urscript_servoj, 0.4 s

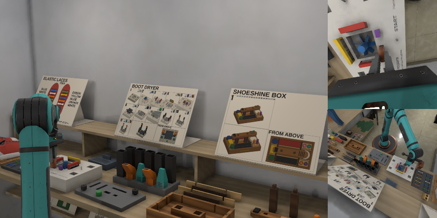R joints -28 11 94 0 74 -43, 686 327 885, 0 0 -100, -95 32 0, 13. Camera -790 -626 1461, 95 25 -19, 26 -97 0
servoj([-0.4825, 0.1985, 1.6415, -0.0043, 1.2980, -0.7584])
rq_move(226)

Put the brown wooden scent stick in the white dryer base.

servoj([-0.4794, 0.2048, 1.6630, 0.0041, 1.2730, -0.7640])
rq_move(255)
